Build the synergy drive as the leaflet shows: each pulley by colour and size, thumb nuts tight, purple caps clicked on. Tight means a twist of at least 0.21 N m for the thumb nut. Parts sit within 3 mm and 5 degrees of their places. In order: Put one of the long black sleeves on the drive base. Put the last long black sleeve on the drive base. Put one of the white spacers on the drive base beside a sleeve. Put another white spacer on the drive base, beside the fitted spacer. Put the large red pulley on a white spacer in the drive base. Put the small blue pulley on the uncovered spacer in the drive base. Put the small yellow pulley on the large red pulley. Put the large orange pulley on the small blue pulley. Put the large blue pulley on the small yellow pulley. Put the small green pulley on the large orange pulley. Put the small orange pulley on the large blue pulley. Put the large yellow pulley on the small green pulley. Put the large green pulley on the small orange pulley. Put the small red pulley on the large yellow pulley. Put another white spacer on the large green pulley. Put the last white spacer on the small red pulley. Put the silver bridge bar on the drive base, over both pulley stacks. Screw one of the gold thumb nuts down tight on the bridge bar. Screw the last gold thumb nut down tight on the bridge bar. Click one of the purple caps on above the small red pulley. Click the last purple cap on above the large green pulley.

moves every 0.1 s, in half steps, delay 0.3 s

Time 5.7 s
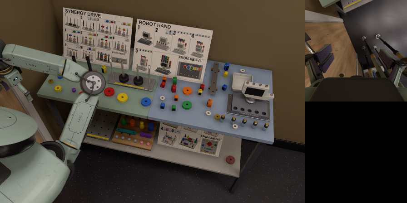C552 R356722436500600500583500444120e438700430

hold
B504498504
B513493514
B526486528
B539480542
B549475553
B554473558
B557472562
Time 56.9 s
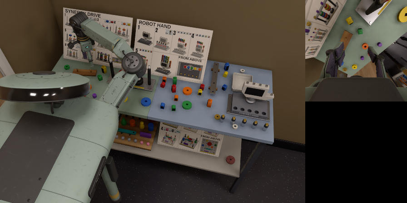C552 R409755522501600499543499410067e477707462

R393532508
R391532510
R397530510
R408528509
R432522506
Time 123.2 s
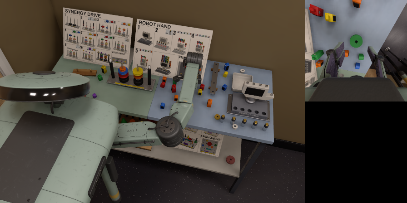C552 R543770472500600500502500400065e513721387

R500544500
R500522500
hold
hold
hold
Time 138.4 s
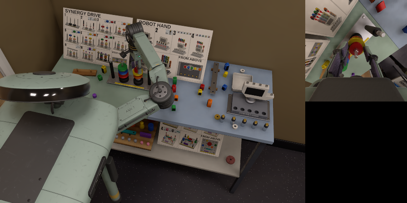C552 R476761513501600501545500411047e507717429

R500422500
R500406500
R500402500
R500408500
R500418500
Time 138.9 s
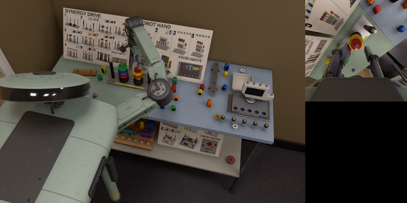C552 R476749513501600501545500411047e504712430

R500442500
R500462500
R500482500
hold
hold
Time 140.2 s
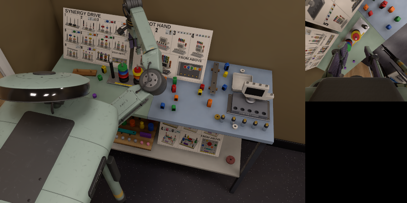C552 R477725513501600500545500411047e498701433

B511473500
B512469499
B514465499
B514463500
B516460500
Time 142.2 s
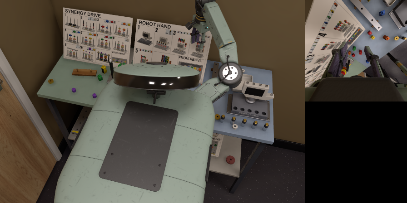C552 R556725522501600500545500411047e577701442

B506483500
B505487500
B504492500
hold
hold
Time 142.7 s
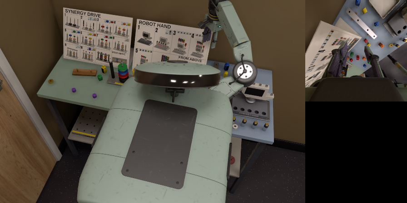C552 R570725524500600500545500411047e591701444

hold
hold
hold
R516510503500496500491
R537520507500492500500
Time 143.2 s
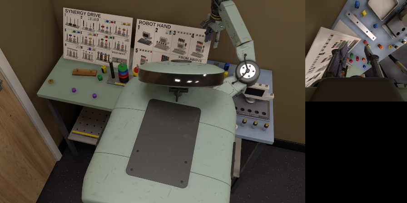C552 R572725524501600501545500411048e593701444

R563534511500488500500
R581544514500484500500
R593550519500480500500
R597552520500478500500
R599552519500478500500
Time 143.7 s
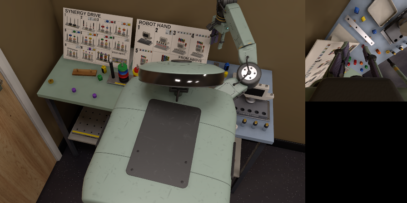C552 R582730526500600500551500414039e595704444

R604552519501478499500
R604550519501478499500
R600548520500478497500
R597556520500478497500
R589568518501476499500
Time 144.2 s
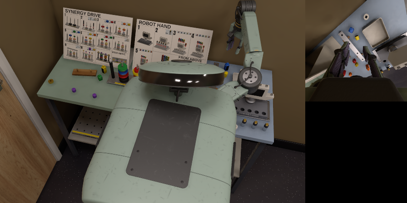C552 R607744531499600500566501425038e599713446

R564580512501478499500
R537582509501480499500
R517570505500484497500
R506544503501490499500
R501522501
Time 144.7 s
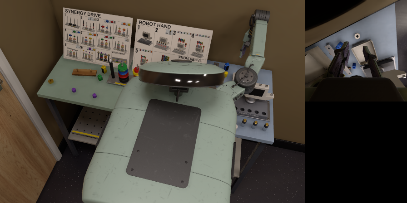C552 R628761534499600500579500439038e598721453

hold
hold
hold
hold
R500512500
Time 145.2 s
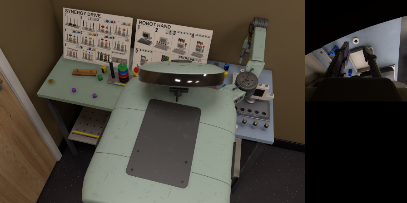C552 R630769535500600500583500444039e600727452

R500528500
R501550501
R501560501
R500560500
R500552500
R500540500
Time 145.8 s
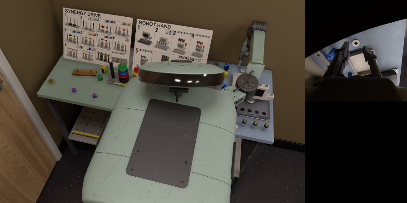C552 R630776535500600500583500444038e601729451

R500528500
hold
R500504500
hold
hold
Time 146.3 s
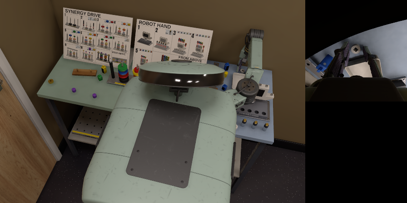C552 R630787535500600500583500444039e602735450

R500500500500500500462
hold
hold
hold
hold
hold
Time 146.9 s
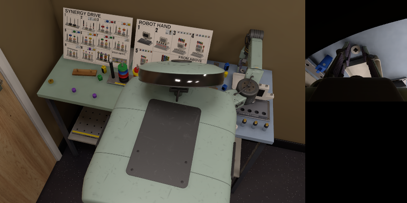C552 R630787535500600500583500444028e602736449

hold
hold
R500488500
R497468500
R489442498500504500500
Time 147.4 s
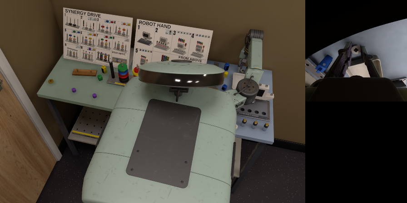C552 R630787535500600500583500444024e602736449

R477420493500508500500
R457410485500516500500
R434416478500526500500
R418430472497532500500
R406436470499536501500e502446462
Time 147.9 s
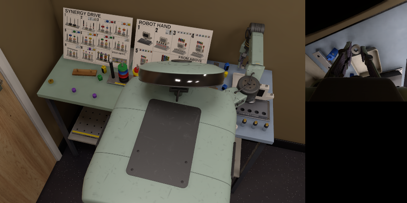C552 R627774534500600500581500441024e602730449

R405442468499536501500e497438462
R405442468499536501500e494448468
R402442468499538504500
R402442468499538504500
R399446468499538501500
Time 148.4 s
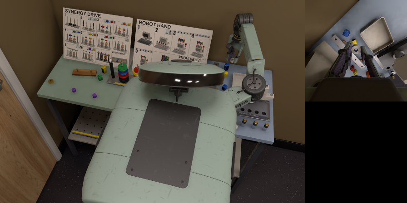C552 R605756527502600501560499420024e603717439

R398452473499538501500e489470498
R395460479499540501500
R391466483500540503500
R384472485499540501500
R385480488499538501500e474472523
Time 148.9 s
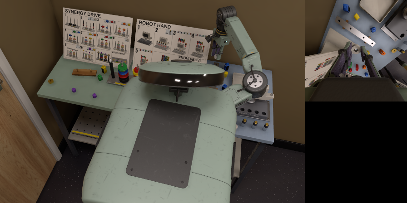C552 R579743519501600500531500405024e600707435

R383490492500538503500e479492538
R382498496500540503500e480502549
R385504499499538501500e476506556
R384510500500536500500e469506561
R384512500501536501500e465510566
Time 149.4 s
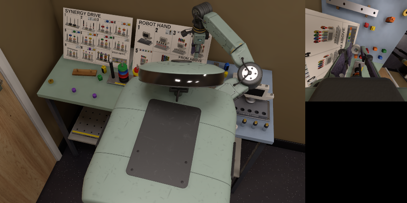C552 R550737516501600500496500400024e595700440

R384512503501538501500e458506567
R384514503500538503500e451508572
R387514503500536500500e446508569
R385512502501536501500e440512573
R383512502501536501500e433510569
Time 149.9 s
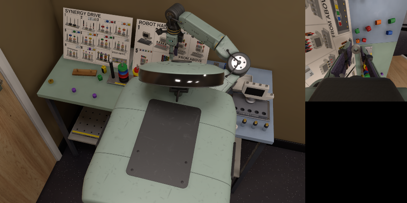C552 R520740516501600500463500407024e586701456

R384512503501536501500e427502561
R387512503501538501500e422510559
R384512503501538501500e415506555
R383514502500538503500e412502547
R388512502501536501500e410512546
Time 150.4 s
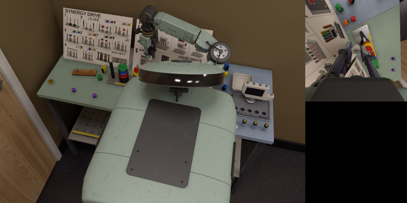C552 R490743517501600500436500423024e569702474

R400510501501532501500e417516538
R422510503501524501500
R445506501501518501500
R467502500501510501500
hold
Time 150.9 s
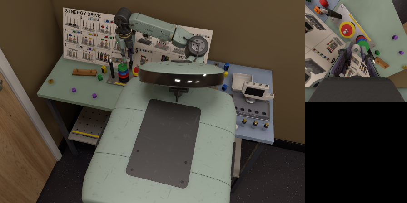C552 R462746518501600500415500447024e546705487

R497502500
hold
R500500500
hold
hold
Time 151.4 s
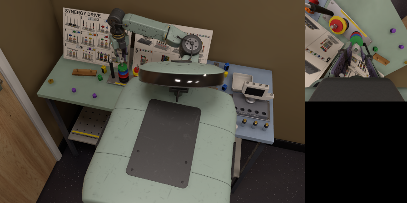C552 R456747518500600500412500452024e539704488

hold
R499510501
R497520500
R497526500
R500526500
R501530499
R500532500
R500528500
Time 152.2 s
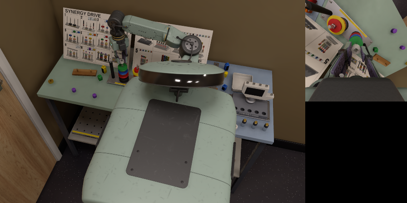C552 R455750518500600500412500452024e539706489

R500522500
R500516497
hold
hold
R500498497497500500511
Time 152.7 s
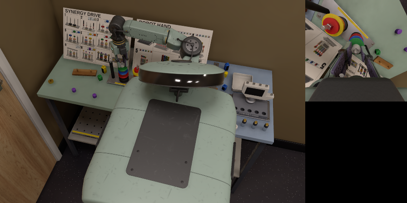C552 R455757518500600501412501452024e541709490

hold
R500496497500500500500
R500494500
R500482503500506500500
R501466501500514500500
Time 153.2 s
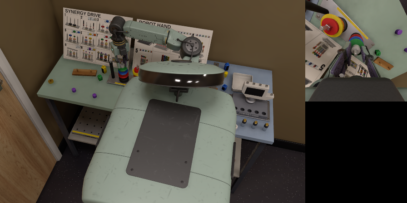C552 R455758518500600500412500452030e541709490

R504444498500524500500
R508434494500532500500
R522438488500538500500e511484491
R536452481500538500500e528498493
R554474473500538500500e550494483
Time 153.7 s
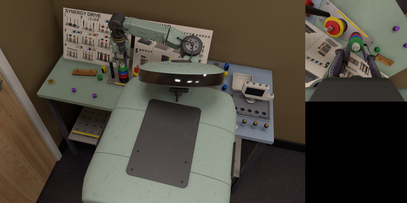C552 R456751518500600500408500461035e540705489

R567486464499540499500
R577494456499540499500
R577498456499538499500e578504468
R580502456499538499500e578522473
R581504455497538500500e579518463
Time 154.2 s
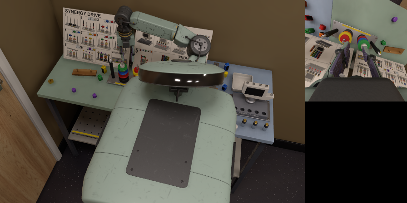C552 R467740512500600500400500494035e550701484

R581506455499538499500e577506451
R581506455499540499500
R581508455499540499500
R580510456497538500500
R580512453497538500500
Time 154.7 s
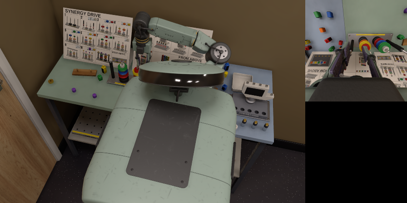C552 R487741500500600501404500528035e570703474

R578514455499538499500
R580516456499540499500e561514423
R578518458499540499500e558520420
R580520456499540499500e554522414
R578520455499538499500e547510397
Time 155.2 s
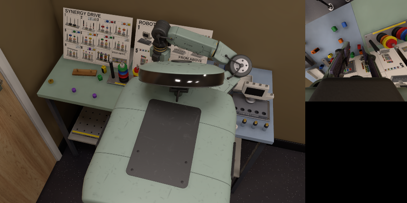C552 R508743489500600500420500560035e589704455

R577520456499538499500e540508393
R578522458499538499500e535516392
R578522458497538500500e531528396
R577522456500538500500e524532395
R578522455499540499500e518534393
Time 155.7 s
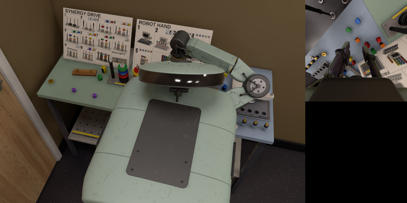C552 R528748477500600500446500584035e602708430

R577520456499538499500e502516384
R578522458499540499500e488502373
R577520456499540499500e484508380
R577520456499538499500e491538403
R578522458499538499500e490550418
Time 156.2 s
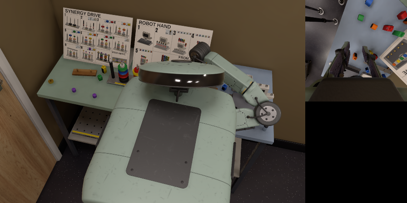C552 R548754466500600500478500597035e608716402

R578524458499538499500e484546416
R577520456500538497500e475534421
R576520458500538497500e472532424
R578522458499540499500
R578522458500540500500
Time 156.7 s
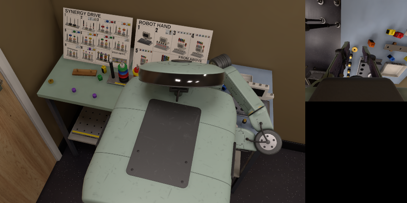C552 R569760455499600500513500599035e604724375

R580520456499540499500
R572518459500536497500
R565518464500532497500e477524463
R551514473500524497500e490536481
R536510481499518499500e501540496
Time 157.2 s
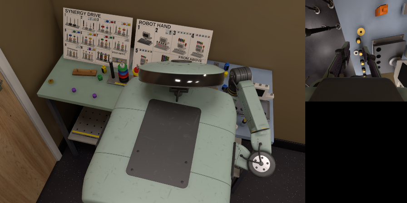C552 R589765443499600500546501589035e595732358

R518504492e506528505
hold
R500500500
R500500500500500500500
hold
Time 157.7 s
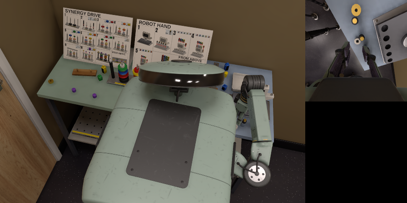C552 R600768437500600500563500578035e593740353

hold
R502510504e499494499
R505520507e497494494
R506530505e498508496
R503534503e503536500
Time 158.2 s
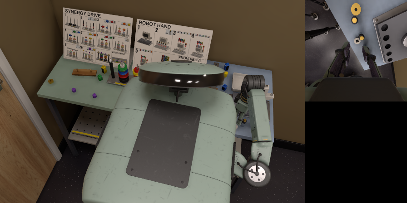C552 R600768437500600499563500578035e593740353

R501540501
R501542501
R500542500e497544497
R499542499e497550500
R499536501e499548501
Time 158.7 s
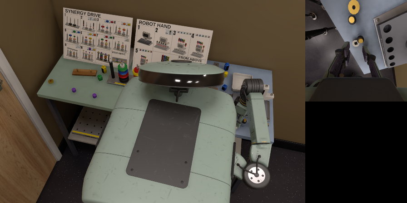C552 R601776438500600499563501578035e593745353

R500528500e499538504
R500514500
R500504500
hold
hold
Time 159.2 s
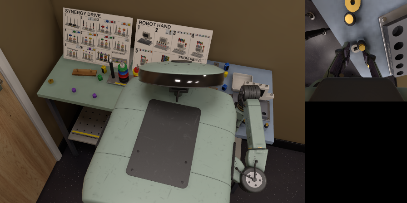C552 R601786438500600500563500578035e592755353

R500500500501500501465
hold
hold
hold
hold
hold
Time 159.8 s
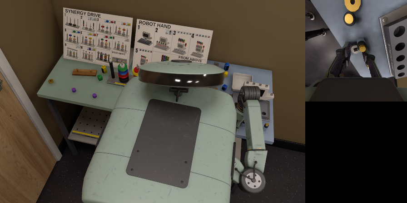C552 R601786438499600500563500578030e592756353

hold
hold
R500494500
R500486500e501476499
R499474499e501464496
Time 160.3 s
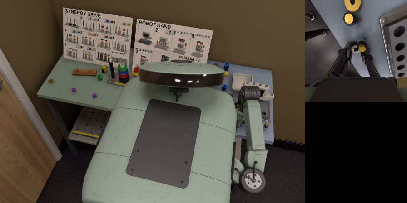C552 R601786438499600500563500578024e592756353

R499464499
R499458499e501462496
R500454500e501452496
R499452499
R500450500e499448499
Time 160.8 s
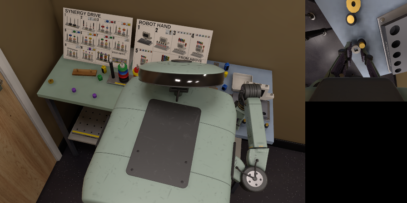C552 R601782438500600500563500578024e593751353

R490442505500496500500e496432499
R477430514500490500500e493410505
R453430528500480500500e486388512
R430444545500472500500e492390527
R412466553500466500500e509428543
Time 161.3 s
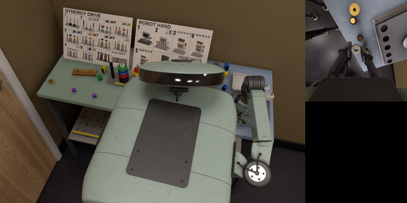C552 R600768438500600500562500578024e592737353

R404476559501462501500
R401480559500460503500
R401482559500462503500
R404484559501462501500e539480597
R401482559501462501500e538482610
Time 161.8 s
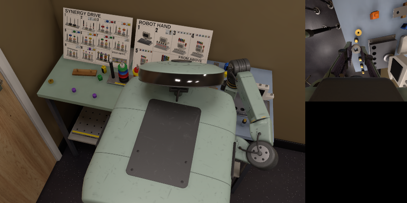C552 R582756449501600500541500591024e593714362

R401482559500460503500e529478617
R403482560500460503500e527488635
R403482560501462501500e517490639
R403482560501462501500e499476633
R403482560501462501500e486482638
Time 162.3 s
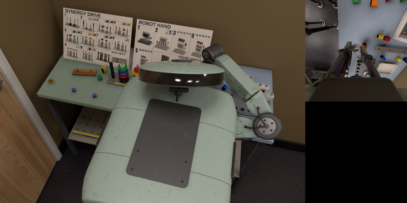C552 R557751464501600500508500600024e601706388

R404484559501462501500e481496644
R404486559501462501500e469498639
R400486561501462501500e458506645
R401490559501462501500e448508636
R403492560501462501500e437498618
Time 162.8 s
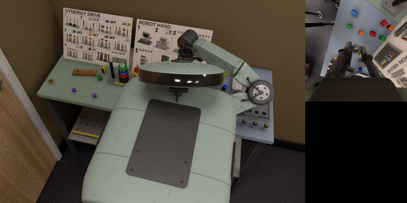C552 R532746479500600500474500597024e601702424

R403492560501462501500e427490602
R403494560501462501500e423492592
R401496562501460501500e417496589
R403498560501462501500e414500581
R405500557501462501500
